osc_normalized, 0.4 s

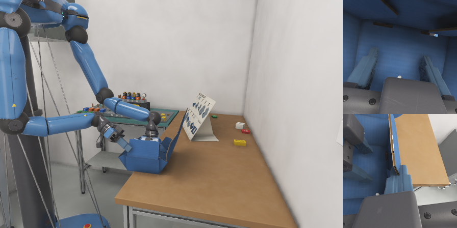R 448 -84 108, 81 -32 -50, -9 -90 43, 2. L 525 -36 20, -5 -50 -86, -100 10 0, 70. Base. Camera 706 -943 507, -8 96 -25, 100 9 3

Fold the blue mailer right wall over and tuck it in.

[0.000, 0.000, 0.000, 0.000, 0.000, 0.000, 1.00, 0.009, 0.063, 0.145, 0.027, -0.002, -0.001, -0.55, 0.000, 0.000, 0.000]
